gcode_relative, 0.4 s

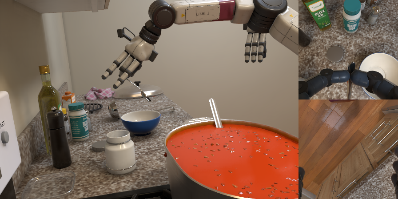R 459 22 251, 0 0 -100, 0 100 0, 126, tips 0 -75 145, 23 74 147, 0 74 147, -23 74 147. L 777 444 230, 58 16 -80, 21 -98 -4, 0, tips 0 12 130, 23 -90 139, 0 -6 131, -23 -89 140. Camera 187 1131 351, 57 -79 -22, -82 -57 -8

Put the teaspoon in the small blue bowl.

T2 G91 G1 X34.3 Y-52.4 Z-15.1 A-0.7 B-3.4 C-16.2 S0.0
